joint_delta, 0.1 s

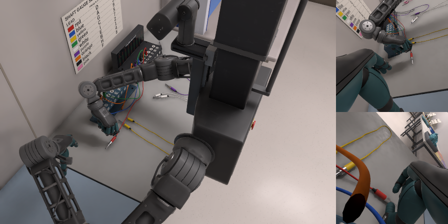R joints 64 8 -73 63 99 -99 -124, 477 32 48, 3 23 -97, -99 11 0, 12, tips 18 27 106, 17 67 108, 6 43 74, -10 41 66. L joints 26 60 -9 117 95 -89 -33, 444 287 226, 0 0 -100, -34 94 0, 96, tips 15 12 123, 21 -106 124, 4 -106 125, -13 -107 122. Torso joints 381. Base. Camera -86 666 1148, 26 -60 -76, -90 -43 3

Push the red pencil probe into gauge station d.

R495507503512499509516501t500500500i500500500m500500500r500500500 B500500500
